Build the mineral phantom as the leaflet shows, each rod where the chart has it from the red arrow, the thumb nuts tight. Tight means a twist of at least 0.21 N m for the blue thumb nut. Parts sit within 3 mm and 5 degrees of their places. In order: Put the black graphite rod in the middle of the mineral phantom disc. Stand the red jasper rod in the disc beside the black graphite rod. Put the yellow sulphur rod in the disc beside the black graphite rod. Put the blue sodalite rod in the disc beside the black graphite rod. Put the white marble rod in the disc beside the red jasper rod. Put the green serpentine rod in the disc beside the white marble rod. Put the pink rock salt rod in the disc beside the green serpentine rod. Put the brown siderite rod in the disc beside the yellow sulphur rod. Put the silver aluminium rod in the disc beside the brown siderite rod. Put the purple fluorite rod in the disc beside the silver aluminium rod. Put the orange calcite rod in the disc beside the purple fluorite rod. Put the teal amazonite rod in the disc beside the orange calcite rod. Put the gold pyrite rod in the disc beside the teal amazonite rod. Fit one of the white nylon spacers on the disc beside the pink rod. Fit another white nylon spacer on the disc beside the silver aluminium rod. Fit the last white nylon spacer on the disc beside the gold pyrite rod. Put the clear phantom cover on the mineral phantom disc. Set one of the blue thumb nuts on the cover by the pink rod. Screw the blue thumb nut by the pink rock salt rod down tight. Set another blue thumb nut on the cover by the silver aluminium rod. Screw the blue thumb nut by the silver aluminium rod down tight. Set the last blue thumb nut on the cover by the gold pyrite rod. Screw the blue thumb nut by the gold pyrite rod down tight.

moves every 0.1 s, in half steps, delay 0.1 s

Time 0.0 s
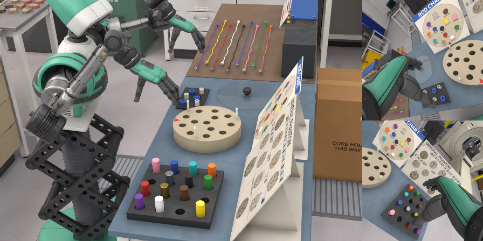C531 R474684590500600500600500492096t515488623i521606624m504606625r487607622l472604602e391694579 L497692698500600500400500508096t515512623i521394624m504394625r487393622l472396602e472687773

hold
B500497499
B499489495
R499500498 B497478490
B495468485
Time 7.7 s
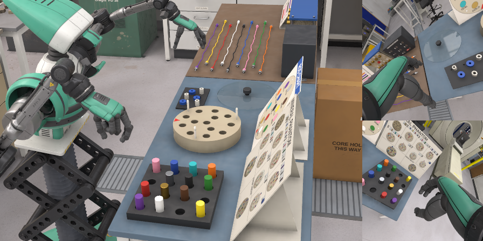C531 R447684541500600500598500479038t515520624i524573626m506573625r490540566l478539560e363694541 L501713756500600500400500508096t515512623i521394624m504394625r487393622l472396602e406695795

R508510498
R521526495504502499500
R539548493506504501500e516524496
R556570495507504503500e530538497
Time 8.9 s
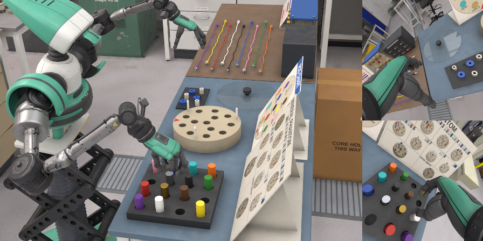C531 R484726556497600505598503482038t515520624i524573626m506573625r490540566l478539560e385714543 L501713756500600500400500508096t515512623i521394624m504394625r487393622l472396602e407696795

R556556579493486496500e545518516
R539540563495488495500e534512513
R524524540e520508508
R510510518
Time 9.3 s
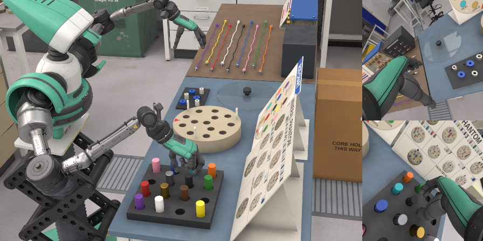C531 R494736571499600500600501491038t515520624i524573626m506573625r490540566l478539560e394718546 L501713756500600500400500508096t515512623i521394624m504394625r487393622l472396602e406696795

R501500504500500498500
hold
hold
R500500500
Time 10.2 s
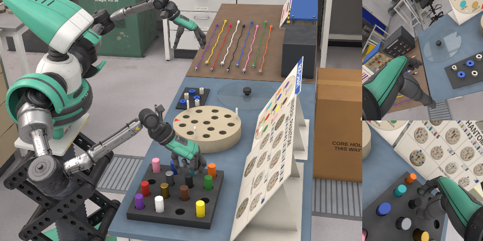C531 R495739572500600500600500491036t515521624i524572626m506572625r490540566l478539560e395719547 L501713756500600500400500508096t515512623i521394624m504394625r487393622l472396602e406696795

R500524498t500508500i500495500m500491500
R498514500t500503500i500496500m500491500
R498506500t500504500i500495500m500495500
Rt500504500i500495500m500497500
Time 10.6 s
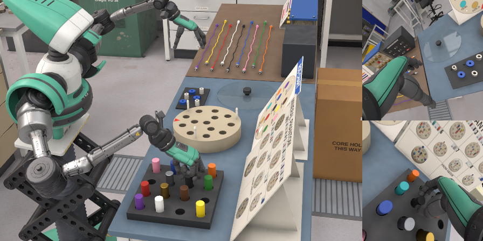C531 R495744572500600500600500491023t515528624i524567625m506565625r490541566l479539560e393720547 L501713756500600500400500508096t515512623i521394624m504394625r487393622l472396602e406696795

Rt500502500i500499500m500499500
Rt501510497i499497498m500495498r500500498l500500498
Rt501516495i499494498m500492497r500500497
R500486500t501514496i499494498l500500497
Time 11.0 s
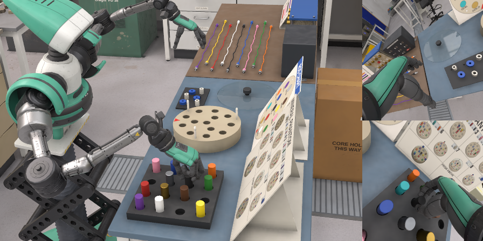C531 R495744572500600500600500491019t515529624i524564625m506563625r490541566l479539560e393720547 L501713756500600500400500508096t515512623i521394624m504394625r487393622l472396602e406696795

R500466500t501514496i499492498m500491497r500500497
R500434500r500500497l501500498
R498408500l501500498
R501390512i499493498r499500497l500500498
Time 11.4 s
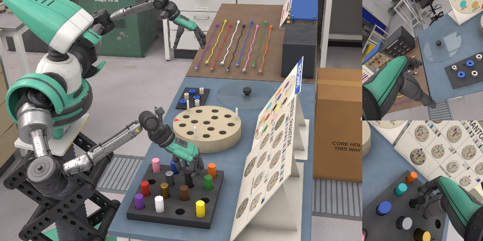C531 R495738572500600500600500491017t516530624i524563625m506563625r491541562l479540557e395719547 L501713756500600500400500508096t515512623i521394624m504394625r487393622l472396602e406696795

R507392531t500514496l500500498
R515420562500492500500r500500497l500500498
R520456592500484500500i499494499r500501497l500501498
R522484612500480502500l500501498e562494535
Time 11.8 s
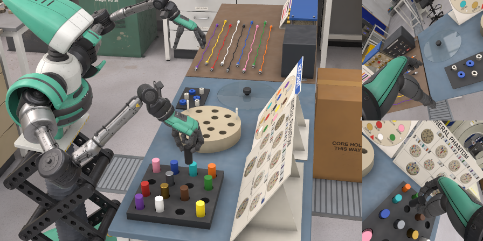C531 R496718578500600500600500493017t516530624i524563625m506562625r490540559l479540554e405714550 L501713756500600500400500508096t515512623i521394624m504394625r487393622l472396602e406696795

R523492616500482500500
R525496615500484500500
R527500615500484500500t501513496i499494498r500501499l500501499
R527500617500484500500m500492497
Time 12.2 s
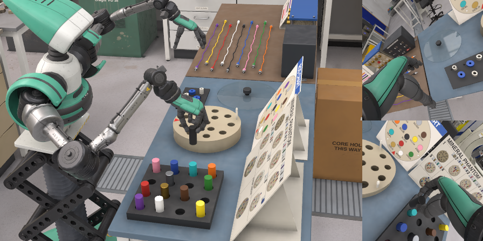C531 R501716600500600500600500505017t516530624i524563625m506563625r490541557l478541552e418713558 L501713756500600500400500508096t515512623i521394624m504394625r487393622l472396602e406696795

R525502615500482500500t500512497i499495498m500493497
R525502613502482500500r500501499
R526502611501484498500
R526502613500484498500
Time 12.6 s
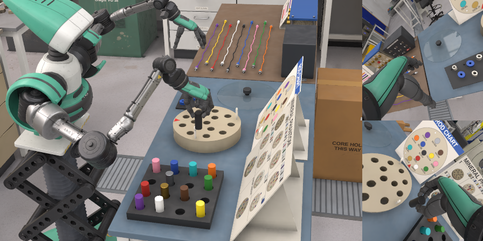C531 R506716623499600500599501517018t515530624i524563625m506562625r490542556l478542551e430713569 L501713756500600500400500508096t515512623i521394624m504394625r487393622l472396602e406696795

R523502614500484498500
R521508608500484500500e535488564
R521520598502484500500e528494557
R514542571
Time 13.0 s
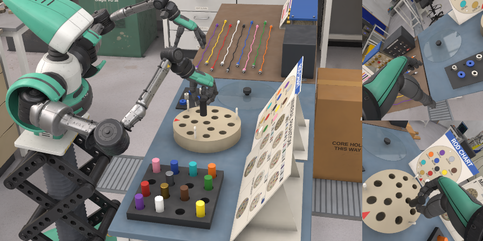C531 R511717645499600499596501528018t515530624i524563625m506562625r490543556l478542551e439711583 L501713756500600500400500508096t515512623i521394624m504394625r487393622l472396602e406696795

R508564541
R501562514
R499542502
R498518499500498498500
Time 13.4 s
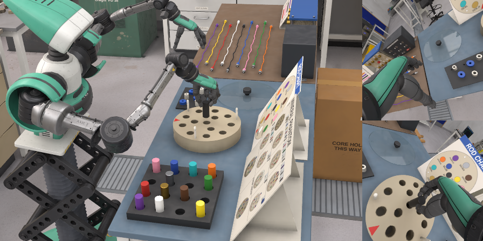C531 R513728656499600500595501532018t515530624i524563625m506562625r490543556l478542551e440715589 L501713756500600500400500508096t515512623i521394624m504394625r487393622l472396602e406696795

hold
R500500500
hold
hold
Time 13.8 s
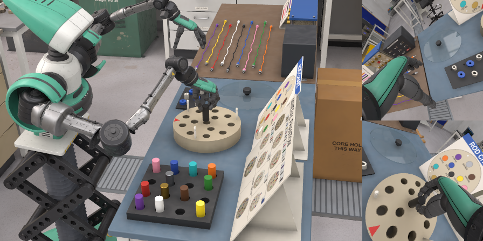C531 R513730656500600500594500533018t515530624i524563625m506562625r490543556l478542551e439716588 L501713756500600500400500508096t515512623i521394624m504394625r487393622l472396602e406696795

hold
hold
R498496499
hold
hold
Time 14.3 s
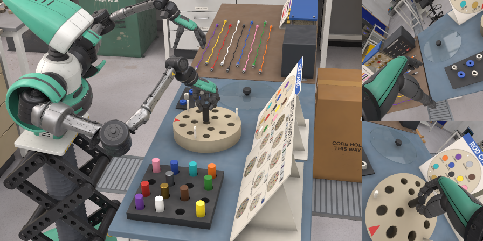C531 R513730656500600500594500533018t515530624i524563625m506562625r490543556l478542551e439716588 L501713756500600500400500508096t515512623i521394624m504394625r487393622l472396602e406696795

hold
R504504499
R506508499
R504512499
R502512500
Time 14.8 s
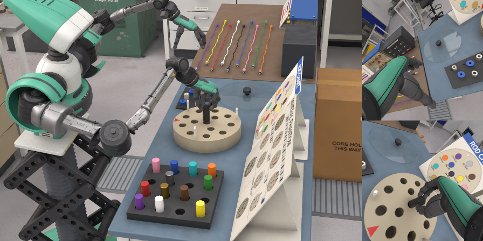C531 R513731655500600500594500533018t515530624i524563625m506562625r490543556l478542551e439716588 L501713756500600500400500508096t515512623i521394624m504394625r487393622l472396602e406696795

R500516500
R500520498
R500530500t501513496i499496499m499492497
R500540500t501510497i499497499m499494497
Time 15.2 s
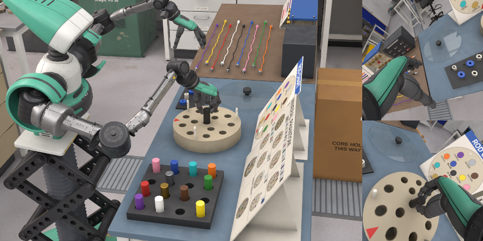C531 R514734655500600500594500533018t515530624i524563625m506562625r490543556l478542551e439718588 L501713756500600500400500508096t515512623i521394624m504394625r487393622l472396602e406696795

R499540502t500503499i500499500m500498499
R498532500t500499500i501500500m501501500
R500518500t500499500i500501500m501502500
Rt500498500i500502500m500502500
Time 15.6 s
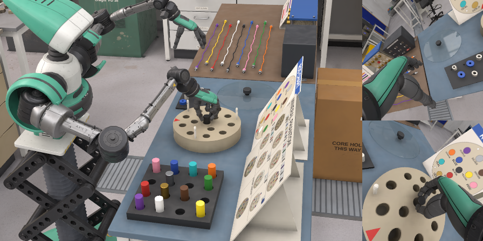C531 R514741655500600500594500533020t516529624i524564625m506563625r490543556l478542551e437722587 L501713756500600500400500508096t515512623i521394624m504394625r487393622l472396602e406696795

Rt500498500i500503500m500502500
Rt500495500i500505500m500505500r500499502l500499501
Rt500496500m500505500r500497503l500500503
Rr500498506l500499503
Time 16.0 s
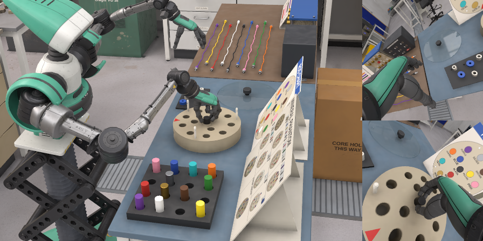C531 R514742655500600500594500533025t515526624i524567625m506566625r490542556l478541551e437722587 L501713756500600500400500508096t515512623i521394624m504394625r487393622l472396602e406696795

R500490498r500499504l501497504
R500476498r500500503l501498505
R499450496r500500502l500500503
R496422491r500500502l500501503e512458497
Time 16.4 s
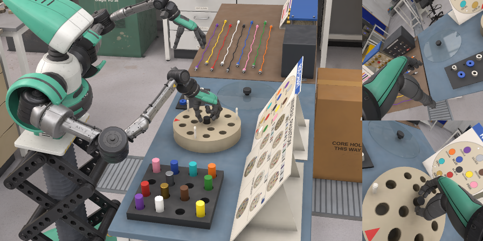C531 R514741655500600500594500533031t515523624i524569625m506570625r490540561l479539556e437722587 L501713756500600500400500508096t515512623i521394624m504394625r487393622l472396602e406696795

R485416471500504500500i500501500r500500502l500500502
R466440442500510500500r500500502
R452472419500514502500m500501500r500500502
R445490406500514502500r500500502
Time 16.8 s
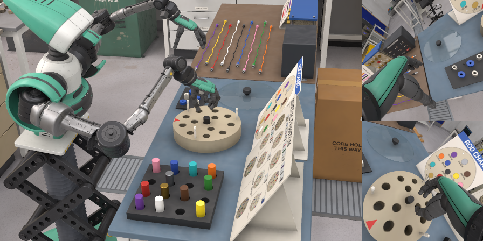C531 R511727650500600500595500530032t515523624i524570625m506570625r490540564l478539559e437715583 L501713757500600500400500508096t515512623i521394624m504394625r487393622l472396602e406696795

R444494400500516500500i500501500
R442498401500516500500
R440498401500516502500t500499500
R437500400500514502500
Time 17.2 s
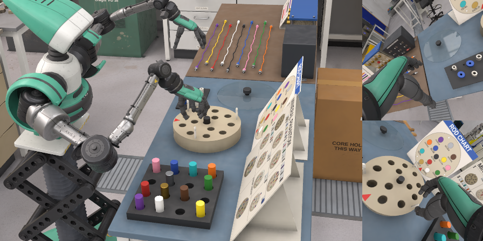C531 R500725631501600500598499520033t515523624i524571625m506571625r490540566l478539559e427718569 L501713756500600500400500508096t515512623i521394624m504394625r487393622l472396602e406696795

R439500397499514502500m500501500e420496428
R439500397499516502500
R441500399499516502500t500499500i500501500
R439504399500516502500
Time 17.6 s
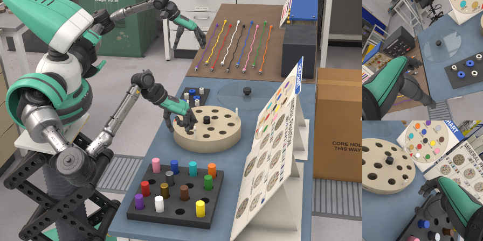C531 R488725611501600500600499509034t515522624i524571625m506571625r490540566l478539559e411718555 L501713756500600500400500508096t515512623i521394624m504394625r487393622l472396602e406696795

R441504399500516502500m500501500
R441504399500516502500
R444502400499514502500t500499500
R444502400498514500500
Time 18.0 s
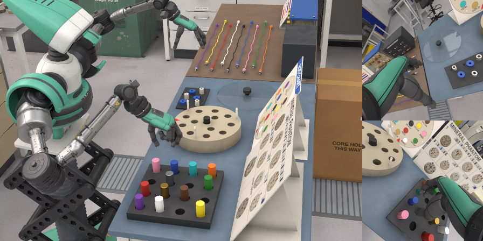C531 R476726591500600501600500498036t515522624i524572625m507572625r490540566l478539559e390714544 L501713756500600500400500508096t515512623i521394624m504394625r487393622l472396602e406696795

R445504406500516500500i500501500
R449508415500518500500
R457522432500514502500e405394516
R470542450
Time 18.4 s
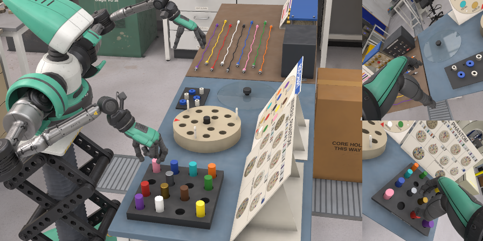C531 R465727572500600500599500488037t515521624i524573625m507573625r490540566l478539559e364696541 L501713756500600500400500508096t515512623i521394624m504394625r487393622l472396602e406696795

R482552467500502500500
R492546483
R499528494
hold
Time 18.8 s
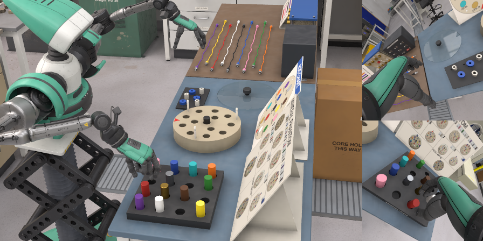C531 R461735564500600500599500484037t515521624i524573625m507573625r490540566l478539559e355685544 L501713756500600500400500508096t515512623i521394624m504394625r487393622l472396602e406696795

hold
hold
R498506500i500499500
R498516500t500501500i500498500m500499500
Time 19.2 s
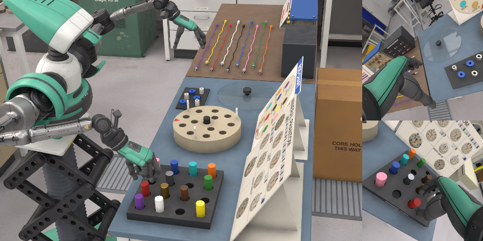C531 R461737564500600500599500484037t515521624i524573625m507573625r490540566l478539559e355685544 L501713756500600500400500508096t515512623i521394624m504394625r487393622l472396602e406696795

R498526500t500504500i499498500m500498500
R498530500t500502500
R498526500t500507500i500494500m500493500
R500518500t500504500i500490500m500495500
